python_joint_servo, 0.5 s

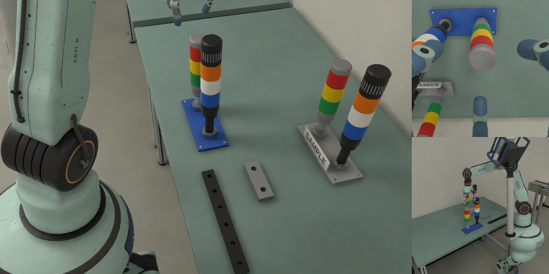R joints -54 11 91 -7 74 -5, 286 365 344, 0 -1 -100, 50 87 0, 84, tips 0 -50 147, 43 25 146, -44 25 146. Torso joints 282. Base. Camera 130 -485 804, 17 67 -73, 97 -23 1
arm.servo_j([-0.938, 0.193, 1.589, -0.116, 1.288, -0.082])
arm.gripper.move(0.084)
arm.move_thumb(0.000, -0.050, 0.147)
arm.move_index(0.043, 0.025, 0.146)
arm.move_middle(-0.044, 0.025, 0.146)
torso.move(0.282)
base.move(0.000, 0.000, 0.000)

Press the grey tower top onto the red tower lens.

finish()
